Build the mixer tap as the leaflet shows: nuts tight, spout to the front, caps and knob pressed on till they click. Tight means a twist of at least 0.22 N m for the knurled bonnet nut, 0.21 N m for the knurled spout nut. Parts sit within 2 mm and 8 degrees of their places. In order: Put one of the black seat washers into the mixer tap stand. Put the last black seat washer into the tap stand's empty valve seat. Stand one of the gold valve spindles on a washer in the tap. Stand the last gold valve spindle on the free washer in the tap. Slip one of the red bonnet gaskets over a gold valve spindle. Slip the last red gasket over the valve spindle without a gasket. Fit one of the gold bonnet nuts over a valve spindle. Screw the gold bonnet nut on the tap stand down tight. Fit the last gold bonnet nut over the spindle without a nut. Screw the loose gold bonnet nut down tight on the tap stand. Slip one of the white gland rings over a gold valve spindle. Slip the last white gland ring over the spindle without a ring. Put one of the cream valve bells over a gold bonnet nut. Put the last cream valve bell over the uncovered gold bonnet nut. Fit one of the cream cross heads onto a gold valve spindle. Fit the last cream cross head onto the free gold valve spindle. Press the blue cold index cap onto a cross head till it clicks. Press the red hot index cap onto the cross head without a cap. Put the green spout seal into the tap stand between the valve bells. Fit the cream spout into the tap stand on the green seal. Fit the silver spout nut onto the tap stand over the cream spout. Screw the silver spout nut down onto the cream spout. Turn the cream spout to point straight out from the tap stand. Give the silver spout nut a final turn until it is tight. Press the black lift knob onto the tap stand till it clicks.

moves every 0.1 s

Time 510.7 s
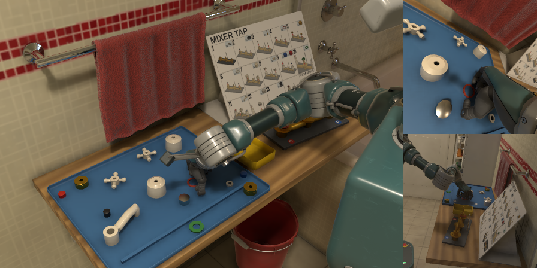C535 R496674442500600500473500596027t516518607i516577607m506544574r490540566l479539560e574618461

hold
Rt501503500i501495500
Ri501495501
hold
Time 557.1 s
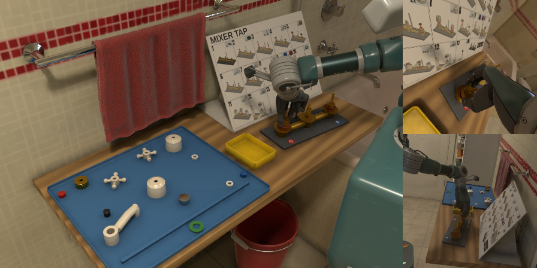C535 R562658494500600501554499584026t516525624i525567625m506567625r490543556l478542551e628588460

R501502498500521500500
R501502498499522500500
R500502498499522500500e481494507
R500502498500521500500
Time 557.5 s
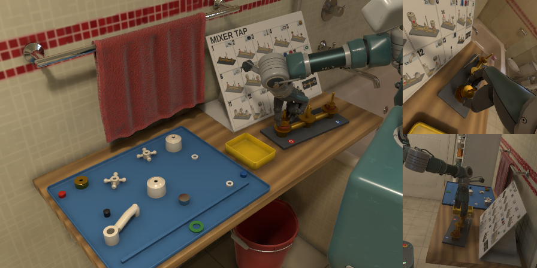C535 R562658494500600500576500565026t517525624i525567625m506567625r490543556l478542551e621586462

R501502498500521499500
R501501498500521500500
R501501499500521500500t501520494i498489497
R501502499500521500500
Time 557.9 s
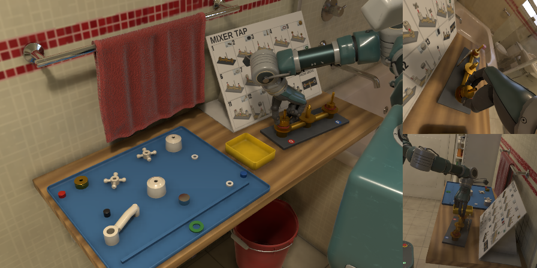C535 R562658494500600501591500541026t517525624i525567625m506566625r490543556l478542551e615585464

R501502499500522500500e484496504
R501501499500522500500
R501501499499521500500
R501501499499520500500
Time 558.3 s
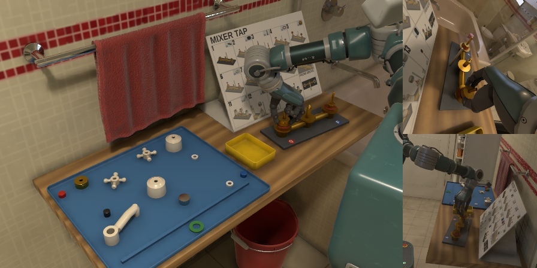C535 R562658494500600500599500512026t516525624i525566625m506566625r490543556l478542551e610584465

R501501498500519500500
R501501498500515500500
R500501498500510500500
R500501499500505500500
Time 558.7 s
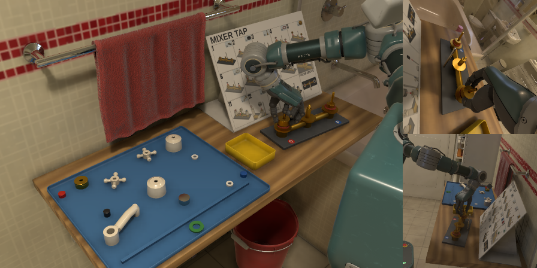C535 R562658494500600500600500494026t516525624i525566625m506566625r490543556l478542551e608585466

hold
R501501499500501500500
hold
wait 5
R501501498500503500500
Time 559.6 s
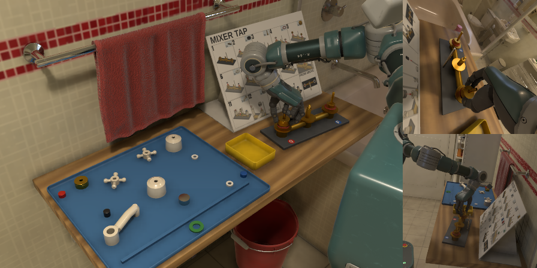C535 R562658494500600500600500493026t516525624i525566625m506566625r490543556l478542551e608585466

R501501498500507500500
R501502498500511500500
R501501498500515500500
R501501498500518500500
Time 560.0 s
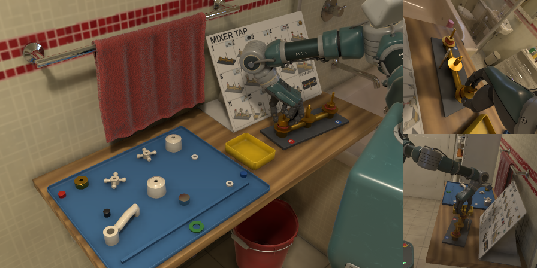C535 R562658494500600500597501477026t516525624i525566625m506566625r490543556l478542551e607585466

R501501498500519500500
R501501498500519500500
R501501498500520500500
R501501497500520500500
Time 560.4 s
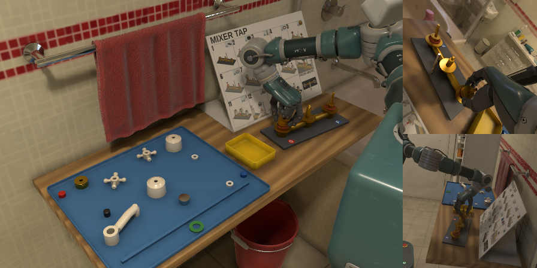C535 R562658494500600501587501452026t516525624i525566625m506566625r490543556l478542551e605586466

R501501497500520500500
R501501497499520500500
R501501498499520500500
R501501498500519500500
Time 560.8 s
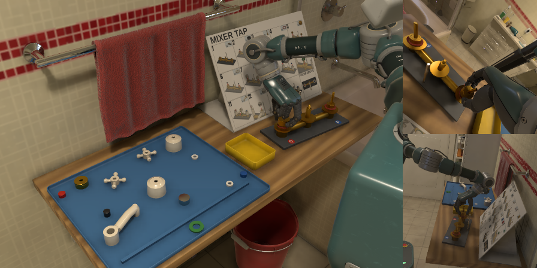C535 R562658494500600500571500430026t517524624i524566625m506566625r490543556l478542551e605587467

R501501498500519500500
R501501498500520500500
R501501498500520500500
R501501498500520500500
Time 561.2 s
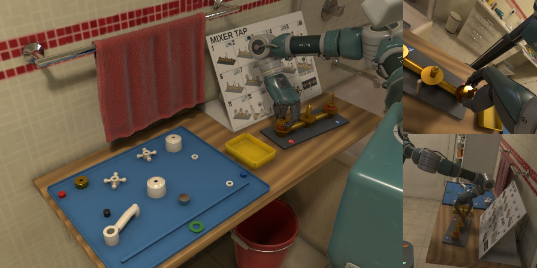C535 R561658494500600501550501414026t516524624i524566625m506565625r490543556l478542551e607588466

R501501498500520500500
R502501498500520500500e505500500
R502501498500520500500e506499500
R501501498500520500500
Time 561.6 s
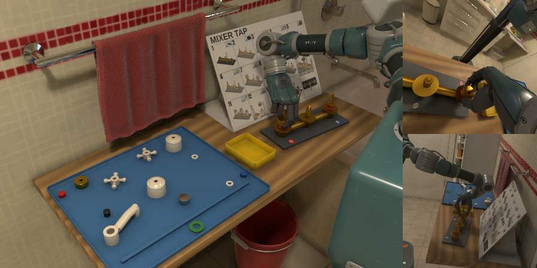C535 R562658494500600501525501403026t516524624i524566625m506565625r490543556l478542551e609588466

R501501498500520500500
R501501498500520500500
R501500498499520500500
R501501498499520500500
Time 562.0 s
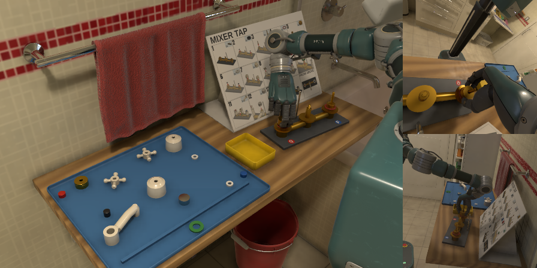C535 R561658494500600500498500400026t516524624i524566625m506566625r490543556l478542551e613588465

R501501498500519500500
R501501497500518500500
R501501497500517500500
R501501497500514500500
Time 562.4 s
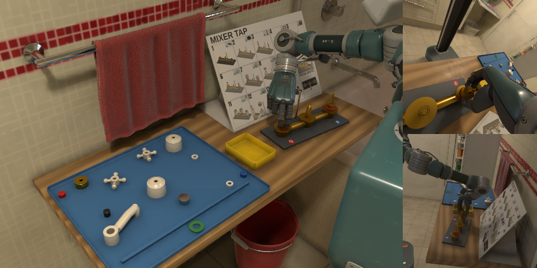C535 R561658494500600500474500404026t515524624i524565625m506565625r490543556l478542551e618589463

R501501497500510500500
hold
R501501498500502500500t503522494i498492498m500492497
hold
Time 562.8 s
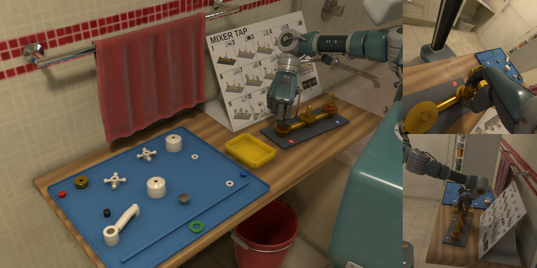C535 R561658494500600500468500405026t515524624i524565625m506565625r490543556l478542551e620589463

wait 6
Rt502512498i499495499m500496499
Rt500501500i500499500m500499500
Rt500499500i500501500m500501500
Rt500499500i500502500m500502500
Rt500499500i500503500m500503500
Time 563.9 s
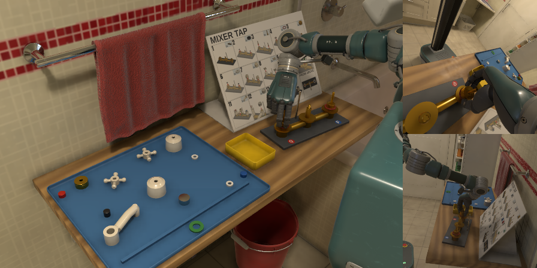C535 R561658494500600500467500405031t515521625i524567625m506567625r490543556l478542551e620589463

Rt500498500i500503500m500503500
R501499498t500494500i500508500m500508500r500498502l500499501
Rr500499504l501498505
Rt500498500r500497505l500499504
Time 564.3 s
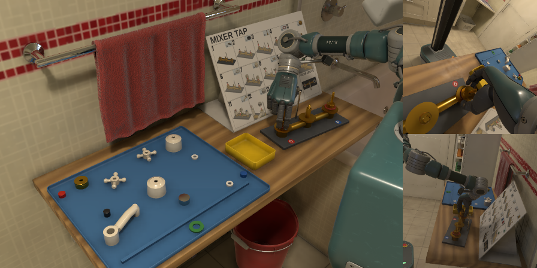C535 R562658494500600500467500405042t515517625i524574625m506574625r490541558l478541552e620589463

Rm500502500r500499506l500499503
R500499499500498500500l500500502
R500499499500495500500r500501503
R500500498500490500500r500500502l501500502
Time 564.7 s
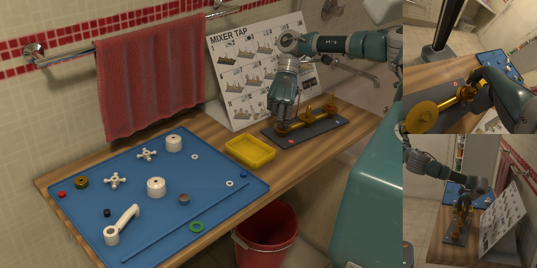C535 R562658494500600500470500405044t515517625i524575625m506576625r490540564l478540556e620589463

R500500498500485500500r500500502
R500500498500480500500l500500502
R500499499500476500500r500500501
R500499499500471500500
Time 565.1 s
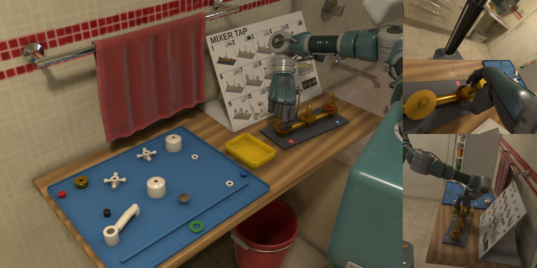C535 R562658494500600500496500400044t515517625i524575625m506576625r490540566l478540558e614589465

R500499499500467500500e479497506
R500499498501465499500l501499501e480495504
R500499498501464499500
R500499498500464500500
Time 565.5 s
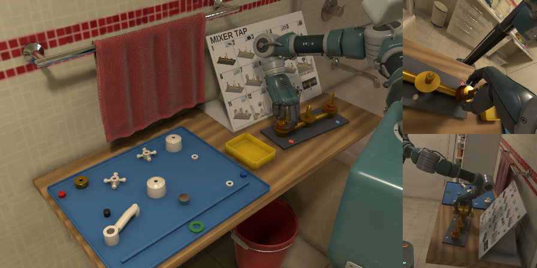C535 R562658494500600500543500410044t515517625i524575625m506576625r490540566l479539559e607588466

R501499499500464500500
R501499499500464500500
R500499499500464499500
R500499498500464499500
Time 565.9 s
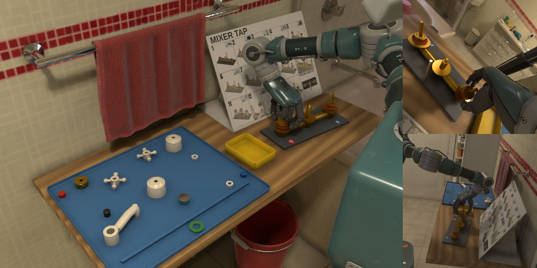C535 R562658494500600500582500442044t515517625i524575625m506576625r490540566l479539559e605587467

R500500498501464500500
R500500498501464500500e506494498
R500499499500464500500
R500498499500464500500
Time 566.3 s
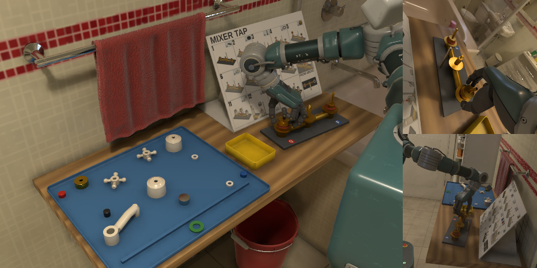C535 R562658494500600500599500490044t515517625i524575625m506576625r490540566l479539559e607585466

R501498498500464500500
R501499498501464500500
R501499499501464500500
R500500499500464500500
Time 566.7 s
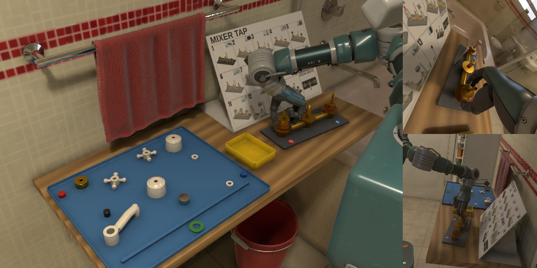C535 R562658494500600500592500540044t515517625i524575625m506576625r490540566l479539559e615585464

R500499499500464500500
R500499498500464500500
R500499498500464500500
R499500498500464500500
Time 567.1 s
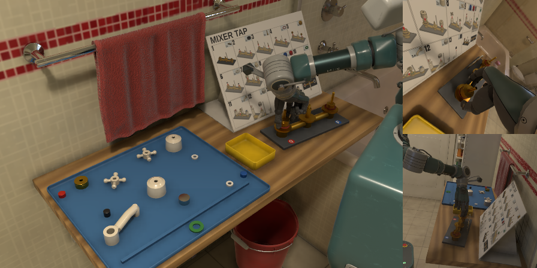C535 R562658494500600500560500580044t515517625i524575625m506576625r490540566l479539559e625587461

R500500499501464500500
R500499499501464500500
R501499499500464500500
R500499499500464501500
